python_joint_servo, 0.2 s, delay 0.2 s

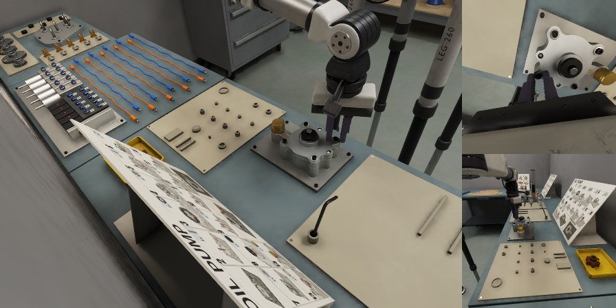R joints 33 101 -93 134 -84 81 57, 526 192 65, 0 0 -100, 68 -73 0, 18. Torso joints 586. Base. Camera 923 521 527, -28 -65 -71, -85 51 -13
arm.servo_j([0.578, 1.757, -1.622, 2.346, -1.475, 1.406, 1.001])
arm.gripper.move(0.018)
torso.move(0.586)
base.move(0.000, 0.000, 0.000)

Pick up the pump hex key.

arm.servo_j([0.577, 1.792, -1.527, 2.317, -1.375, 1.456, 0.852])
torso.move(0.578)
